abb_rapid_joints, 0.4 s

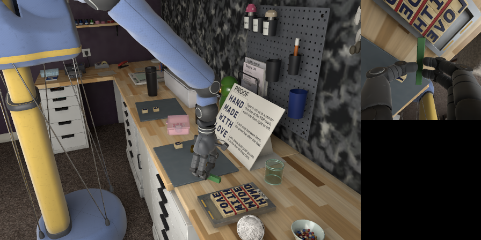R joints 70 85 -116 88 -45 1 -113, 444 -809 824, -1 2 -100, -89 -45 0, 8, tips 0 -18 159, 15 13 160, -15 13 160. Torso joints 933. Base. Camera -36 -1573 1460, 41 82 -41, 89 -46 -4
MoveAbsJ [70.1,84.5,-115.9,87.7,-44.7,0.6,-113.4], vmax, fine, tool0;
g_MoveTo 8.3;
Set_thumb [0.0,-18.0,159.4];
Set_index [15.2,12.7,160.5];
Set_middle [-15.2,12.8,159.9];
Set_torso [932.6];
Set_base [0.0,0.0,0.0];

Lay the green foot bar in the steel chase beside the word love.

MoveAbsJ [65.0,85.5,-114.6,77.7,-40.9,8.8,-94.4], vmax, fine, tool0;
g_MoveTo 0.0;
Set_thumb [0.0,-9.1,154.2];
Set_index [15.2,4.9,156.5];
Set_middle [-15.2,6.9,156.3];
